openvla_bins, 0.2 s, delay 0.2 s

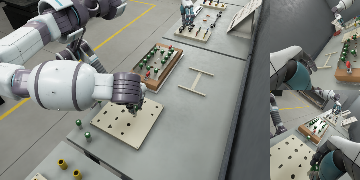R 0 72 723, 0 71 71, 39 -65 65, 14, tips 22 41 153, 33 74 155, 9 75 154. L 358 -474 1224, 7 93 37, -14 -35 92, 50, tips 21 -23 154, 30 -93 154, 6 -93 154. Base. Camera 1567, 0 -70 -71

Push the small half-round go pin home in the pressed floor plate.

145 98 155 130 115 115 0 128 128 128 128 128 128 128 128 128 128 128 128 128 128 128 106 128 128 128 128 128 128 128 128 128 128 128 128
